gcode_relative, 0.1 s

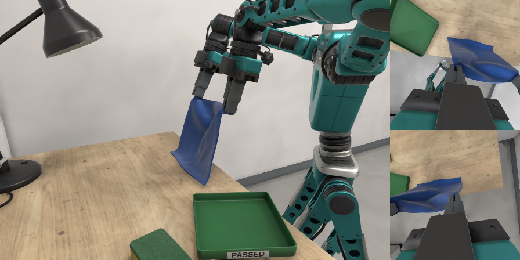R 438 180 192, 27 33 -90, 70 -71 -4, 4. L 316 312 190, 19 10 -98, 68 -73 6, 5. Camera 201 941 354, 29 -90 -33, -95 -31 0

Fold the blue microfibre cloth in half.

T1 G91 G1 X-1.7 Y1.6 Z8.4 A0.0 B0.0 C0.0 S0.0
T2 G91 G1 X-1.7 Y1.3 Z8.3 A0.0 B0.0 C0.0 S4.1
